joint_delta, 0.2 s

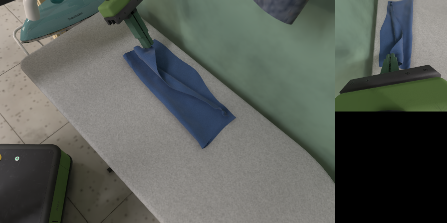R joints 55 159 -33 -77 -107, 367 -677 932, -30 -48 -82, -84 55 -2, 2. Torso joints 643. Camera -92 -706 1462, 43 -5 -90, 0 -100 5

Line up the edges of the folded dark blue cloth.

R508552585473476501
